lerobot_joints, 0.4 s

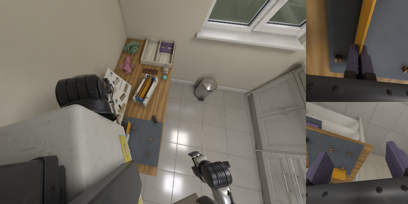R joints 49 39 -77 126 57 -96 81, 357 -130 1190, 0 0 -100, 0 -100 0, 94. L joints -10 41 -87 114 -8 -73 -29, -19 158 944, -1 0 -100, 87 -49 -1, 3. Torso joints 764. Base. Head 70 69. Camera 179 52 1807, 12 34 -93, 94 -34 0
{"right_j1.pos": 49.0, "right_j2.pos": 39.1, "right_j3.pos": -76.5, "right_j4.pos": 125.6, "right_j5.pos": 56.7, "right_j6.pos": -96.4, "right_j7.pos": 80.7, "right_grip.pos": 100, "left_j1.pos": -10.1, "left_j2.pos": 41.4, "left_j3.pos": -87.0, "left_j4.pos": 114.1, "left_j5.pos": -8.2, "left_j6.pos": -72.8, "left_j7.pos": -28.9, "left_grip.pos": 3, "t1.pos": 763.6, "forward.pos": 0.0, "left.pos": 0.0, "turn_left.pos": 0.0, "pan.pos": 70.1, "tilt.pos": 68.8}

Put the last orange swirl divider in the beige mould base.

{"right_j1.pos": 49.0, "right_j2.pos": 39.1, "right_j3.pos": -76.5, "right_j4.pos": 125.6, "right_j5.pos": 56.7, "right_j6.pos": -96.4, "right_j7.pos": 80.7, "right_grip.pos": 100, "left_j1.pos": -11.3, "left_j2.pos": 44.4, "left_j3.pos": -87.2, "left_j4.pos": 125.3, "left_j5.pos": -9.1, "left_j6.pos": -80.9, "left_j7.pos": -29.8, "left_grip.pos": 0, "t1.pos": 763.7, "forward.pos": 0.0, "left.pos": -0.1, "turn_left.pos": 0.0, "pan.pos": 70.1, "tilt.pos": 68.8}
